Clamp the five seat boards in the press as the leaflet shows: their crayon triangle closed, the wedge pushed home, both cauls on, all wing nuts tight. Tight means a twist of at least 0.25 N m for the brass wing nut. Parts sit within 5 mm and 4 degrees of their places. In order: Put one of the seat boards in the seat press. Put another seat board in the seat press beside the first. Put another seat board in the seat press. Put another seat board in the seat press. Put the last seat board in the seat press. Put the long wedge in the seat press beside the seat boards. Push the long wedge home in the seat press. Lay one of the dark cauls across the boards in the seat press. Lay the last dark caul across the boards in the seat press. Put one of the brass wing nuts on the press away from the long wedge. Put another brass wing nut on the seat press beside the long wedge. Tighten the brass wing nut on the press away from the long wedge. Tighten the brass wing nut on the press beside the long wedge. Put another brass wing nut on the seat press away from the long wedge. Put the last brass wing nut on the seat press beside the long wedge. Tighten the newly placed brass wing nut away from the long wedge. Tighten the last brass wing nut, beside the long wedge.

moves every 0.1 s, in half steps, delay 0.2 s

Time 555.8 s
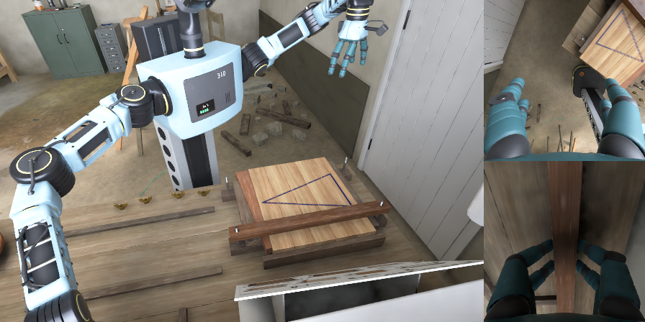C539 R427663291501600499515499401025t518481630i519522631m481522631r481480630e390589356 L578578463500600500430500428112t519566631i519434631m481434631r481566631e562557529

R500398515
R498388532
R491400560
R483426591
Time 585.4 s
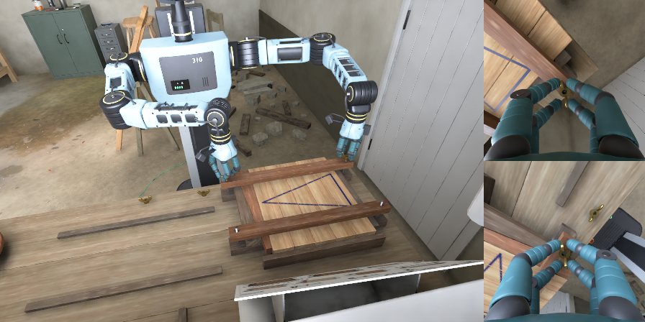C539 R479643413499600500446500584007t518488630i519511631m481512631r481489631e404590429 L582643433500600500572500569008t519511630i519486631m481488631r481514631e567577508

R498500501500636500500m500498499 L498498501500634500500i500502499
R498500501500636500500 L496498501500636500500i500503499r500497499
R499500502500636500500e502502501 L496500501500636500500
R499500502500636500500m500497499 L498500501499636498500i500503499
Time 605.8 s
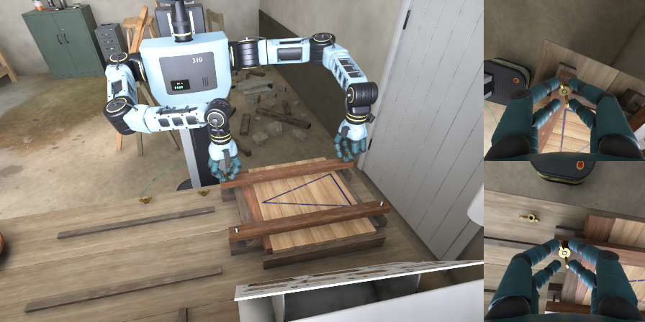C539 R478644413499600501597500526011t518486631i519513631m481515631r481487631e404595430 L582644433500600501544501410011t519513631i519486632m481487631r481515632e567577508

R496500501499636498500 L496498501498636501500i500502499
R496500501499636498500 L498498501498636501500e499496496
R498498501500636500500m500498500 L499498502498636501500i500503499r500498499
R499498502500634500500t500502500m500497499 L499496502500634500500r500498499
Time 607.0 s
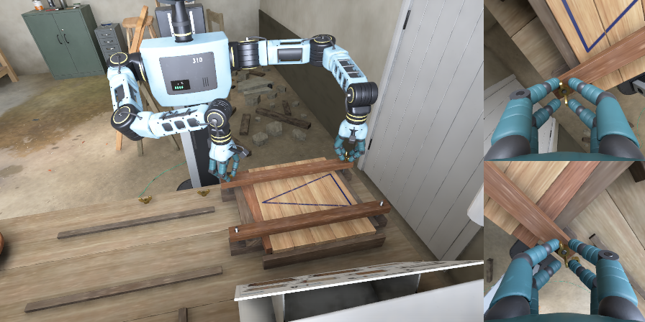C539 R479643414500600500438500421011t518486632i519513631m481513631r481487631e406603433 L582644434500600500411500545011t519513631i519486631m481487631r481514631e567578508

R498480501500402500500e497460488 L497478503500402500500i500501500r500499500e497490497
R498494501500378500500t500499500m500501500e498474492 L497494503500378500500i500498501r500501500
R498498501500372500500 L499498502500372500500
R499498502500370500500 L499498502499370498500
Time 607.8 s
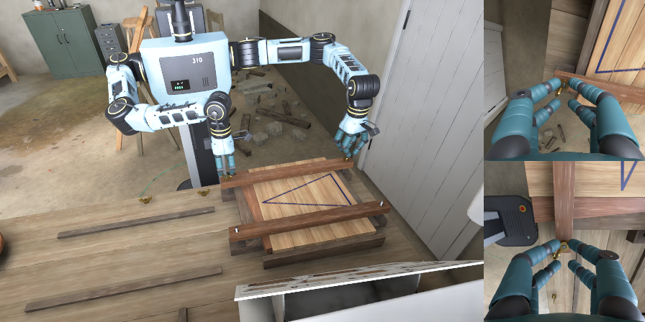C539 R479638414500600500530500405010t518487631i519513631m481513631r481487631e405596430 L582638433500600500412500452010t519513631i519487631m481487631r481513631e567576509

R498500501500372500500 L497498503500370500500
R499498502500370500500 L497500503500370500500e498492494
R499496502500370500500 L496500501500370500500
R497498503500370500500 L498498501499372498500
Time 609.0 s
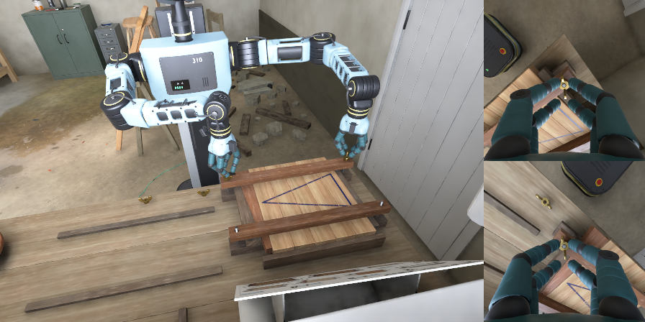C539 R479638413500600500562500579010t518487631i519513631m481513631r481487631e404590429 L582639433500600500589500455010t519513631i519487631m481487631r481513631e567576508

hold
hold
R496518501 L495518503
R496534501500508500500 L495534505500508500500
R496534501500546500500 L495532505500546500500
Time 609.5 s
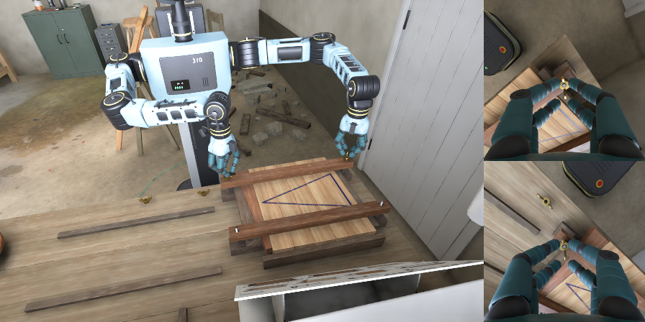C539 R479638413499600500562500579010t518487631i519513631m481513631r481487631e404590429 L582639433500600500589500455010t519513631i519487631m481487631r481513631e567576508

R498520501500590500500 L497516503500590500500
R499506502500622500500 L497502503500620500500
R498500501500632500500m500499500e505508503 L498498501499632498500e499496496
R498498501498634501500 L499498502499634498500
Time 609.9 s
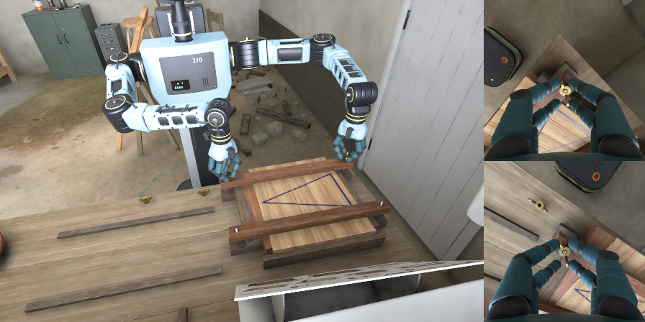C539 R478643413499600500579500562011t518486631i519513631m481514631r481487631e404593430 L581644433499600500575501434010t519513631i519487631m481487631r481515631e568578508

R498498501498634501500 L499498502500636500500r500497500
R498500501500636500500m500498500 L499498502500636500500r500497499
R498500501499636498500 L500498500500636500500r500496499
R498500501499636498500e503510503 L500498500500634500500
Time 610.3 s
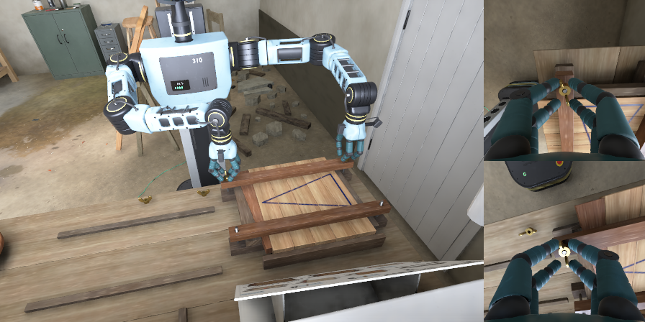C539 R478644413499600500599501485011t518486631i519513631m481515631r481487631e405595430 L581644434500600500504500400011t519513631i519486631m481487631r481516632e567577508

R499500502498636501500t500502500 L499498502500634500500r500496499
R499500502498636501500m500498499 L499500502500636500500
R497500503498634501500 L499500502500636500500i500502500e498496501
R496500501499634498500 L498498501500636500500
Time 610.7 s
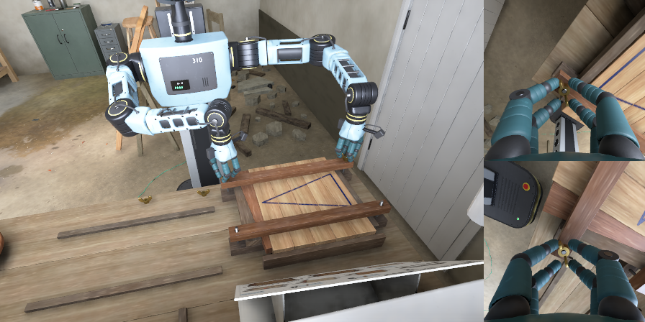C539 R479644414500600501554500416012t518485631i519513631m481514631r481487631e405597431 L582644434500600501428501430012t519513631i519485631m481487631r481514631e567578508

R496500501499634498500t501502499 L500498500500634500500r500497499
R498500501500636500500e506514507 L500496500500634500500i500502499
R498496501498626501500 L501494502500624500500
R498478501498574501500 L499478502500574500500i500502499
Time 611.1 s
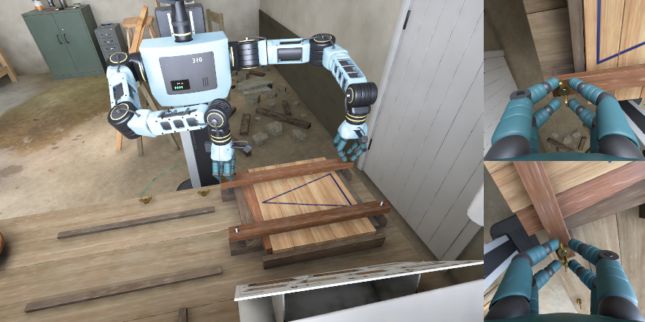C539 R479644414500600500465500406011t519486631i519513631m481513631r481487631e405602432 L582644434501600500401500517011t519513631i519486632m481487631r481514631e567578508

R497462503500510500500 L499462502500510500500
R497464503500444500500m500501500 L498464501500444500500
R497478503500402500500t499501500 L496480501500402500500i500501500r500498499
R498492501500378500500t499499500 L496492501500380500500i500499500r500501500e498494494
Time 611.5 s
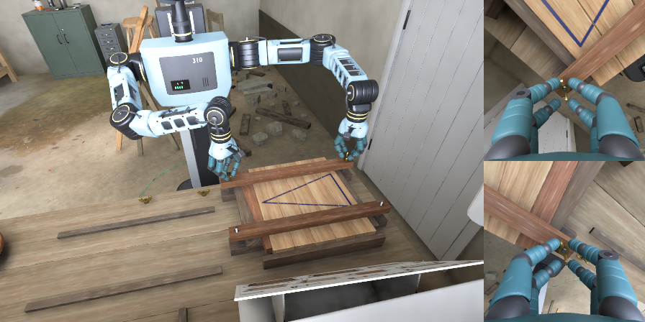C539 R479641414500600500431500428010t519487631i519513631m481513631r481487631e406601432 L583641434501600500416500554010t519513631i519487631m481487631r481513631e568577509

R498498501500372500500 L496496501500372500500r500502501e498492494
R498500501500370500500 L496496501500370500500
R497500503500370500500e498482494 L496498501500370500500
R498498501502372499500 L497498503499372498500r500501500
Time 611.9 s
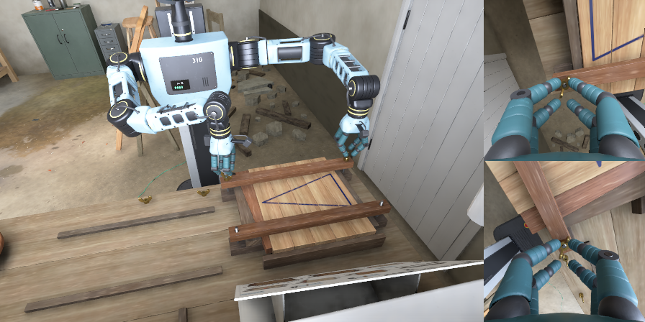C539 R479638414500600500490500400010t518487631i519513631m481514631r481487631e406598431 L582639434500600500400500491010t519513631i519487631m481487631r481512631e567576508

R499498502502372499500 L497498503499372498500
R499498502502372499500 L497498503499370498500
R499498502500370500500 L499498502500370500500
R498500501500370500500e501484498 L499500502500370500500
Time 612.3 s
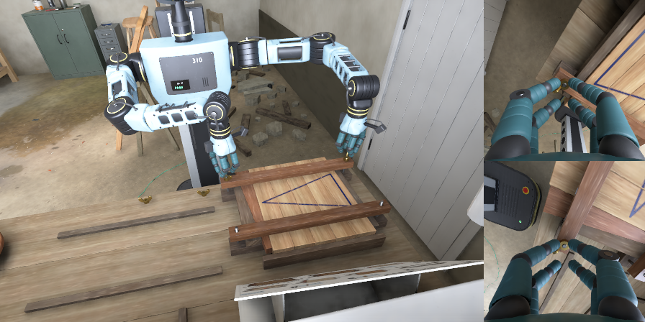C539 R478638414500600500564500423011t518486631i519513631m481514631r481487631e405595430 L582638434500600500437501422010t519513631i519486631m481487631r481513631e567576509

R498502501500370500500 L499498502500372500500
R498500501500370500500 L498498501500372500500
R496498501500370500500 L496496501500370500500
R496498501500372500500 L496498501500370500500e498496494
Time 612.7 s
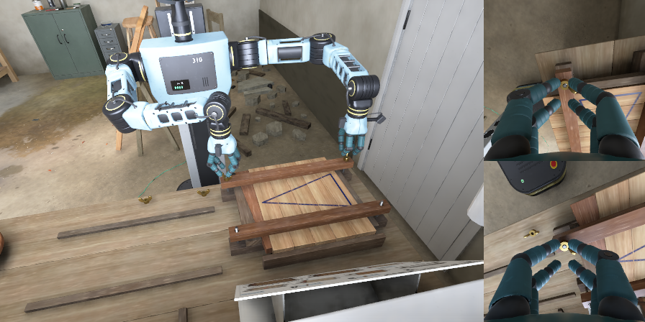C539 R478639413500600500600500493011t518486631i519513631m481514631r481487631e404593430 L582639434500600500513501401010t519513631i519486631m481487631r481514631e568577509

R496504501500378500500 L497502503500378500500
R497522503500416500500 L499520502499416498500
R498538507500458500500 L496538501500458500500
R498534507 L496534501
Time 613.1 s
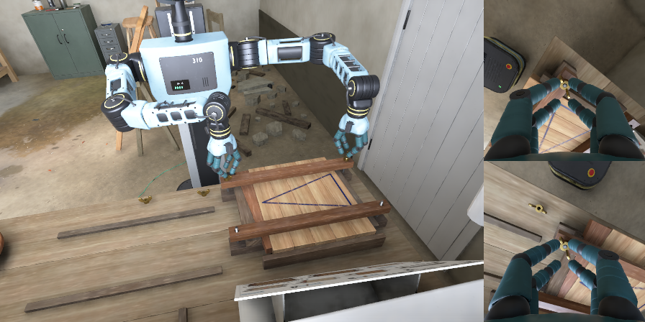C539 R478639413499600500575500566011t518486631i519513631m481514631r481487631e404592429 L582639433500600500579500439010t519513631i519486631m481487631r481514631e567576509

R499518504500498500500 L496518501500498500500
hold
L499498502
hold
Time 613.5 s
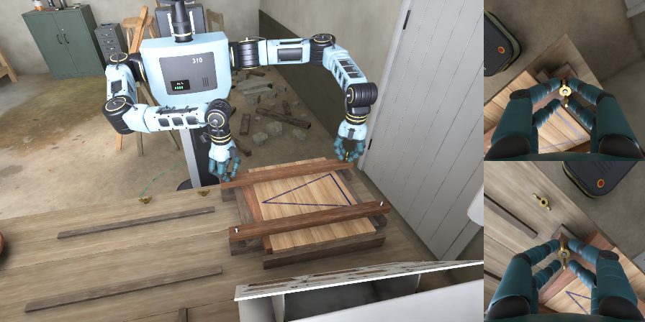C539 R478644413499600500562500579011t518486631i519513631m481514631r481487631e404594430 L581644433500600500589501455010t519513631i519486631m481487631r481514631e567577508

Rt500504500i500496500m500496500r500504500 Lt500494500i500504500m500505500r500495500
hold
Rm500496500r500504500 Lt500494500i500504500m500505500r500495500
Rt500499500i500496500m500496500r500504500 Lt500495500i500504500m500505500r500500499
Ri500496500m500496500r500504500 Lt500499499i500499500m500505500
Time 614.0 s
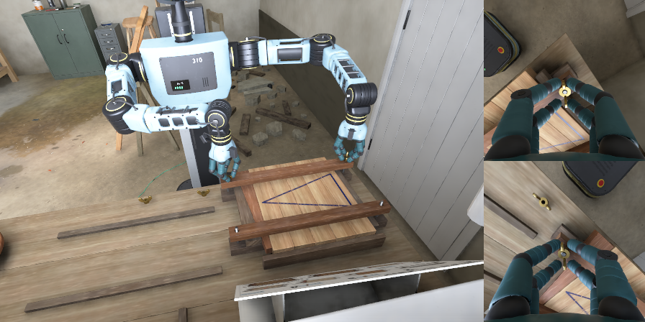C539 R478644413499600500562500579007t518488631i519511631m481512631r481489631e404594430 L582644433500600500589500455004t519509631i519489631m481489631r481512631e567578508

Ri500496500m500501500r500504500 Lt500489495i500515493m500515493r500482492
R496500501i500498500m500499500r500501500 Lt500480487i500530481m500528481r500467481
Rt500511496i500486493m500484492r500515492 Lt500473481i500539470m500536470r500459470
Rt500521489i500472481m500469480r500529480 Li500537471m500535471
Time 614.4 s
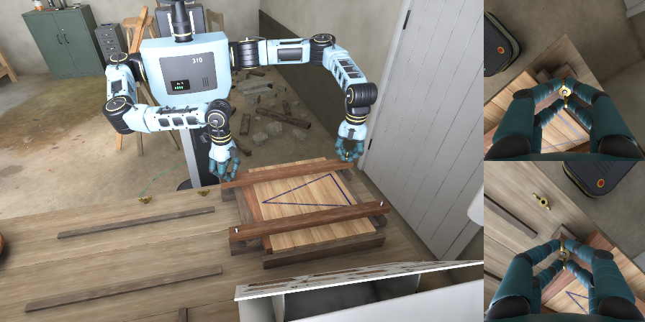C539 R478644413499600500562500579003t518487631i519507631m481510631r481492631e404594430 L582644433500600500589500455001t519507631i519490631m481494631r481511631e567578508

Rt500527483i500464470m500461469r500538469 Lt499475483r500462471
R496498501500508500500t500525484i500465471m500462470r500536470e504490499 L497496503500508500500
R498496501500546500500t500524485m500463471r500536471 L497496503500546500500
R496496501500590500500i500466472 L497494503500588500500
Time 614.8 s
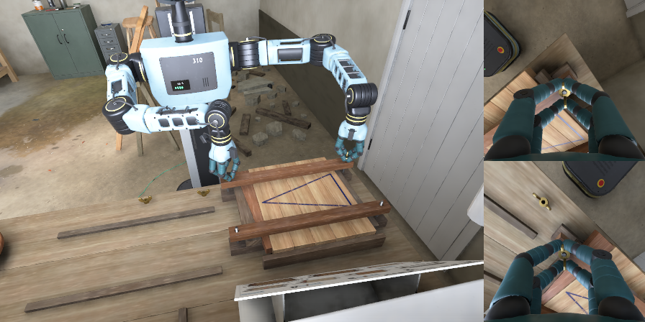C539 R478645413499600500562500579000t518491629i519505630m481508630r481494630e404594430 L582644433500600500589500455000t519505630i519492630m481495630r481509630e567578508

R496494499500620500500 L497494503500620500500
R496494499500632500500 L499494502499632498500e498494494
R496494499498634501500 L499494502499636498500
R495494497498636501500 L499492502499634498500
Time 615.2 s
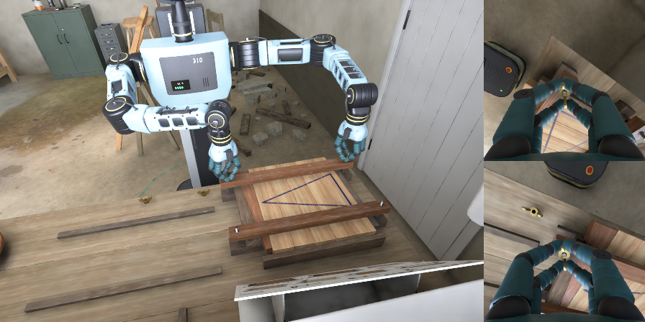C539 R478645413499600501593500536000t518491629i519505630m481508630r481494630e404595430 L582644433499600500554501416000t519505630i519492630m481495630r481509630e568578508

R495494497498636501500 L499492502500634500500
R495494497500636500500e505510505 L497492503500634500500
R496494499498636499500 L497494503499634498500
R494494500498634499500 L497494503499634498500
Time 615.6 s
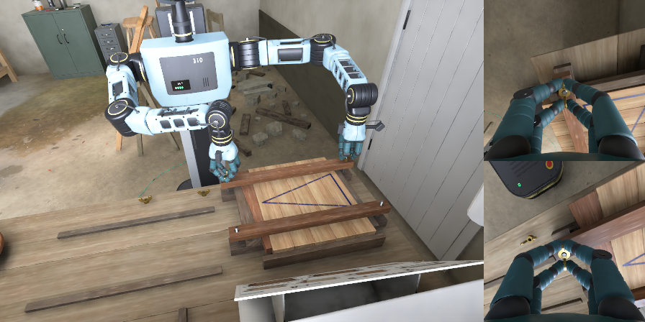C539 R478645414499600501594501465000t518491629i519505630m481508630r481494630e404597430 L582644434500600500484500401000t519505630i519492630m481495630r481509630e567577508

R496494499498634501500e503508505 L499494502499636498500
R496494499500636500500 L499494502500636500500
R496494499500636500500 L499494502498634501500
R494494502498632501500 L499494502498632501500e499498496
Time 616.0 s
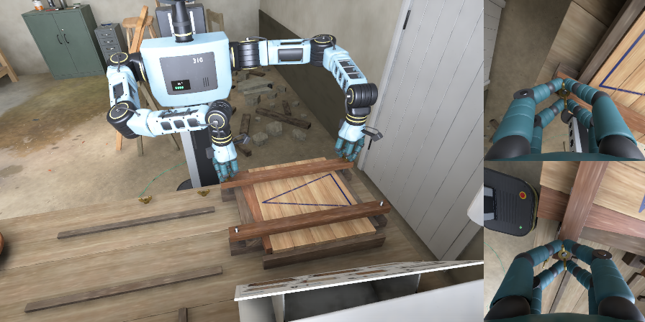C539 R479645414500600500538500408000t518491629i519504630m481508630r481494630e405599431 L582645434500600501416501445000t519505630i519491630m481495630r481509630e567578508

R494494502498618501500 L499494502498618501500
R494494502498600501500 L498494501500600500500
R497494503500576500500i500467473r500535473 L496494501500574500500t500476484
R497494503500556500500 L497494503499554498500
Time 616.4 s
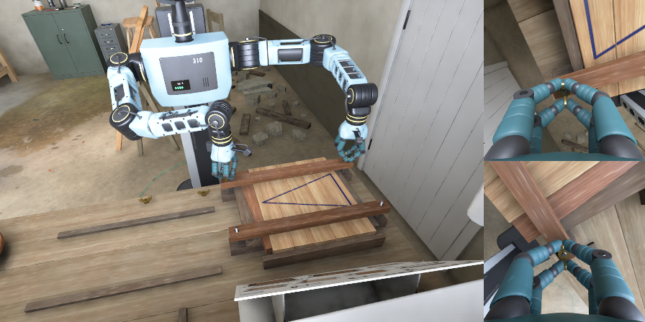C539 R479645414500600500461500408000t518491629i519504629m481508630r481495630e406602432 L582645434500600500402500521000t519505630i519491630m481496630r481509631e568578508

R497494503499534498500 L497494503499532498500
hold
Rt501526485i500469475m500460469r500532474
Lt500478485i500539470m500533472
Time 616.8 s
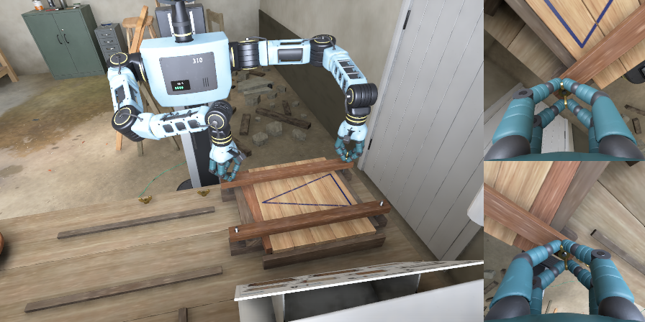C539 R480645414500600500430500428000t518489630i519503629m481510631r481496629e406604433 L582645434501600500416500555000t519503629i519490630m481496630r481510631e568578508

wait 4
R497494503500504500500 L497492503
hold
hold
R497490503t501520490i500476483m500468479r500526483 L497486503t500483490i500532479m500526481r500468480
R495486503t500507497i500491495m500488494r500509495 L497482503t500494497i500512495m500510495r500488495
R494480502t500499500i500501500m500501500r500499500 L497476503498504501500t500501500i500499500m500499500r500501500
R494476502t500497500i500503500m500503500r500497500 L497470503t500503500i500497500m500497500r500503500
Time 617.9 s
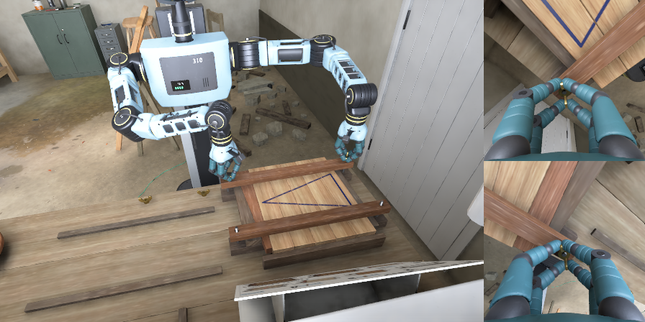C539 R480645414500600500429500429000t518489630i519503629m481510631r481496630e406604433 L582644434501600501417500556000t519504629i519490631m481496630r481510631e568578508

R496472501t500496500i500505500m500505500r500495500 L495466503t500505500i500495500m500495500r500504499
R495476503500498500500t501488500i500519501m500512500r500483500e503482495 L492468502t500517500i500485499m500482500r500513498
R481472507500474500500i500517501e479466483 L478458495502504499500t499516501i500489500m500483501r500510500
R458464515500446500500t501494501m500508500r500487501e451452471 L454442489502508499500i500493500r500507500
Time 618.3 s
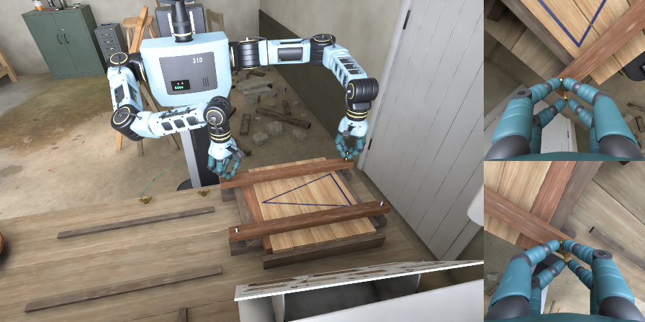C539 R479641414500600500428500430004t518485630i519505629m481513631r481493630e406603433 L582640434500600499418501557003t519507630i519487631m481494630r481513631e568578509

R433470520500418500500i500507501e428462471 L411450482500516500500
R417484522501400502500e418478478 L372472476500522500500
R412496521502390501500t500501500e412476482 L351494469500526500500e491480459
R412502521502386501500e410476489 L346500464501526502500
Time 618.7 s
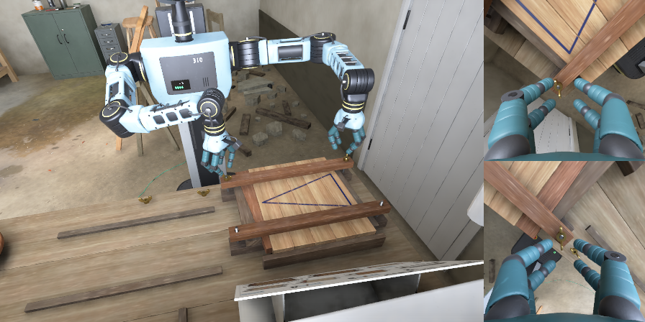C539 R474636416501600499450499414029t519476631i519521630m481523631r481478631e399597429 L575632432501600500420501560029t518522631i519477631m481478631r481523631e567576509

R414500520502384501500 L341502471501526502500
R414498520502384501500 L337500479501526502500
R412498519503384503500 L336500481501526502500
R409500516503384503500 L335502479501528502500
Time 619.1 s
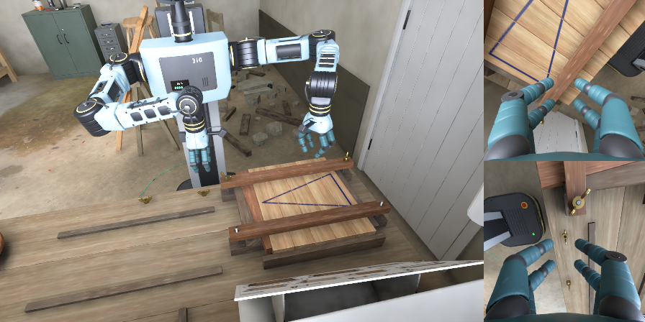C539 R458636419501600499516499401030t519477631i519523631m481523631r481477631e383593427 L548632426501600500431501572029t518522631i519477631m481477631r481523631e565572500

R412500511502384501500 L335504477501528502500
R417498507502386501500 L335504479499526502500e443484408
R425500505501386502500 L335502486499526502500e433478410
R430500502501388502500 L332498490499526502500
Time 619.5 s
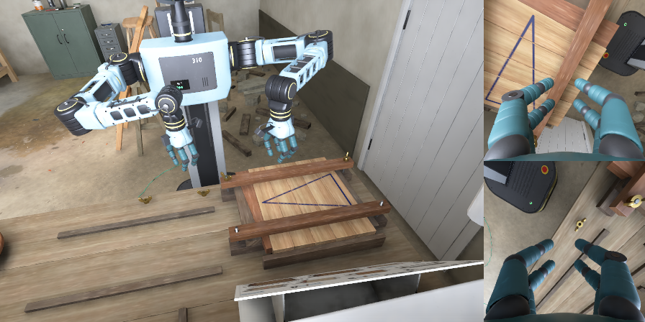C539 R442636422501600500577499436030t519477631i519523631m481523631r481477631e368593429 L520632422501600500444501583029t518522631i519477631m481477631r481523631e559569486

R437502496501390502500 L330496491501526502500
R443502488501392502500 L328496490501526502500
R448504485501394502500e458486519 L332504489501526504500
R450502482501394502500 L340518490499526504500
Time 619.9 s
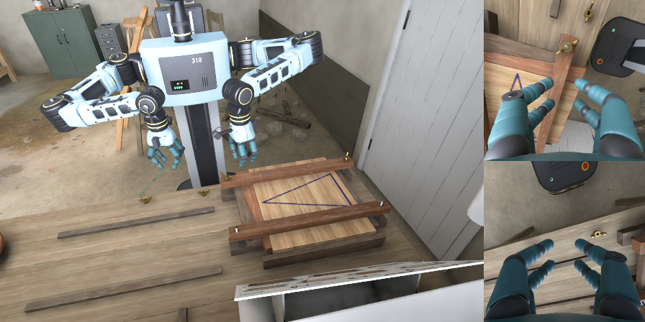C539 R430635421500600500600500500030t519477631i519523631m481523631r481477631e355592433 L491632419502600500458501591029t518522631i519477631m481477631r481523631e546566470

R452502482501396502500 L370552493499522502500e401524445
R451500480501398502500 L406580496499516502500
R455502479501398502500 L450584499
R457504478500398500500 L481568499
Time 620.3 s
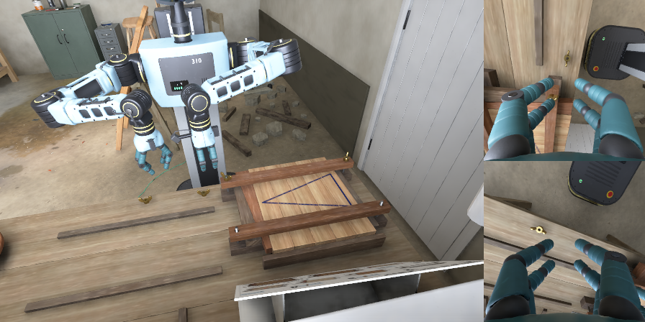C539 R421636417500600500580500561030t519477631i519523631m481523631r481477631e348590437 L463635417501600501472500596029t518522631i519477631m481477631r481523631e526568457

R459504478500398500500 L496540501
R459506478498400501500 L501518502
R459530478498410501500
R464554482498424501500
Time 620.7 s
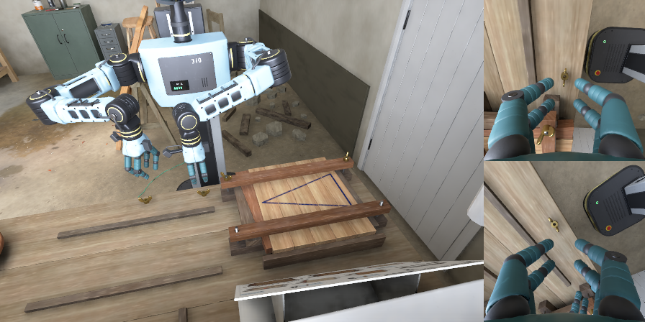C539 R413637413500600501528499596030t519477631i519523631m481523631r481477631e342589441 L456648417501600501476500597029t518522631i519477631m481477631r481523631e520573454

R479564489501452502500
R491554496498476501500
R500532500498492501500
hold
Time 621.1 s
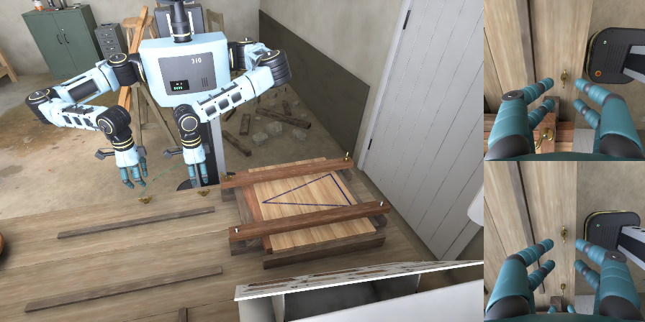C539 R407645409500600500481500598030t519477631i519523631m481523631r481477631e338591444 L456648417500600500476500597029t518522631i519477631m481477631r481523631e520574454

hold
hold
hold
hold
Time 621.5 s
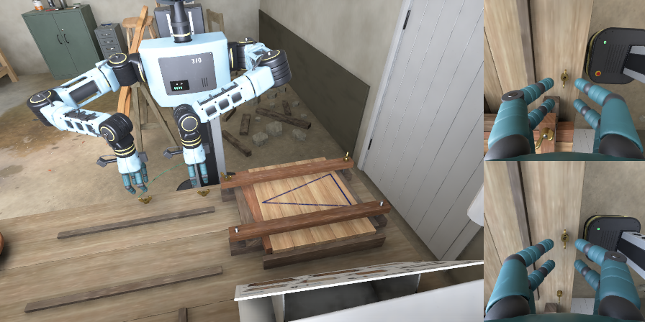C539 R406649409499600500477500597030t519477631i519523631m481523631r481477631e338592444 L456648417500600500476500597029t518522631i519477631m481477631r481523631e520574454

L502500501
R505498503 L505504503
hold
hold
L502500501
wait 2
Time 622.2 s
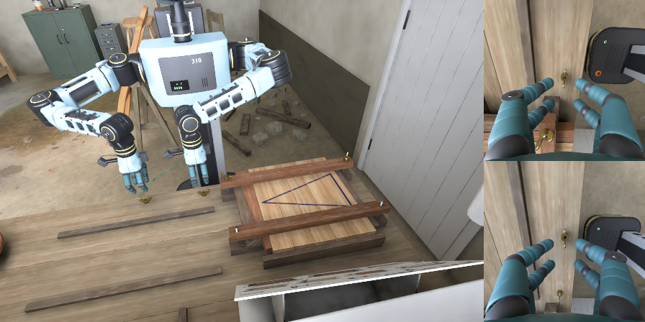C539 R407649409499600500478500597030t519477631i519523631m481523631r481477631e338593444 L457649417500600500476500597029t518522631i519477631m481477631r481523631e520574454

R501512502t500501500i500498500m500498500r500502500 L501510502498504501500t500496500i500505500m500505500r500495500
R499526502t500508497i500487496m500487496r500512496 L501524504498508501500
R499546504t500505500i500495500m500495500r500505500 L502548506500514500500t500498500i500504499m500504499r500496499
R499560504500502500500t500509498i500487496m500487496r500513496 L504564507500516500500t500490497i500516495m500516495r500484495
R501560502t500500501i500502501m500502501r500498501 L505564505500512500500t500496499i500506498m500506498r500494498
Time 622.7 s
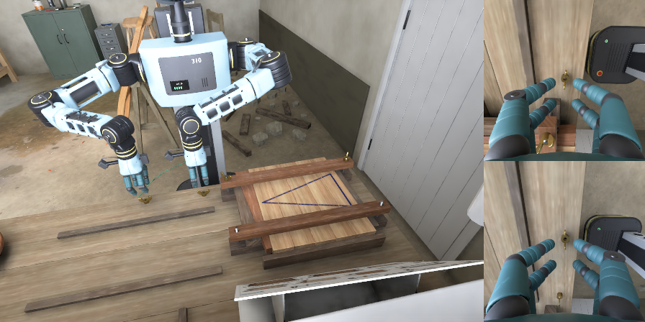C539 R407652409499600500478500597021t519481630i519518630m481518630r481482630e338593444 L457652417500600499479501598023t518519631i519481631m481481631r481519631e520575454

R501550504 L505552503t500491497i500514495m500514495r500486495
R501536504m500505502r500495502 L505538503t500504502i500493503m500493503r500507503
R501524504 L502526501r500508503
R499514502 L501514502
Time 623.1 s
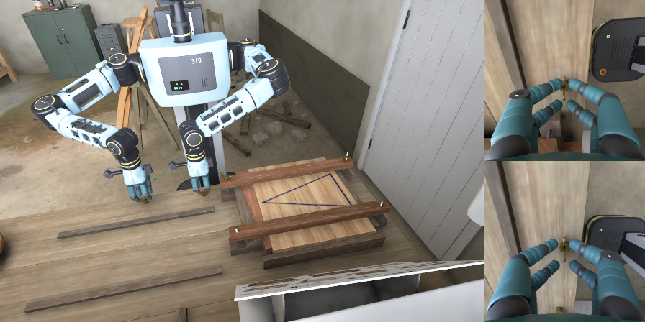C539 R407662409499600500478500598017t519483631i519516630m481516630r481484630e339597445 L457662417500600500485500599005t518512629i519491628m481491628r481509628e519580453

L501506502
R501500502 Li500498500
Lm500499500
hold
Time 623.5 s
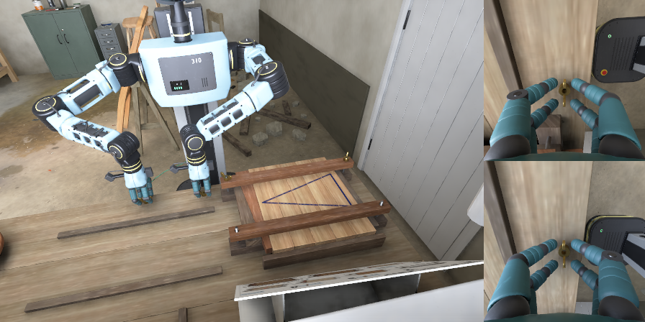C539 R406665410499600500478500598019t519482631i519518631m481518631r481482631e339598445 L457665417500600500485500599019t518518631i519482631m481482631r481518631e519582453

hold
Rt500504500i500496500m500495500r500505500 Lt500495500i500505500m500506500r500495500
Lm500505500
Rt500504500 Lt500495500m500505500r500495500
Rt500504500i500496500m500495500r500505500 Lt500495500i500505500m500506500r500495500
Rt500504500i500496500m500495500r500505500 Lt500495500i500505500m500505500r500495500
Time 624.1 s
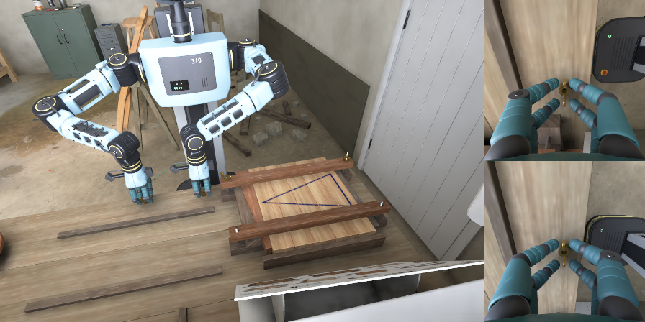C539 R407665410499600500478500598013t519486631i519515631m481514631r481486631e339598445 L457665417500600500485500599012t518514631i519486631m481486631r481514631e519582453

Rt500504500m500495500 Lt500495500i500505500m500505500r500495500
Rt500504500i500496500m500495500r500505500 Lt500495500i500505500m500506500r500495500
Rt500504500i500496500m500495500r500505500 Lt500495500i500505500r500495500
Rt500504500m500499500r500501500 Lt500495497i500508496m500508496r500492496
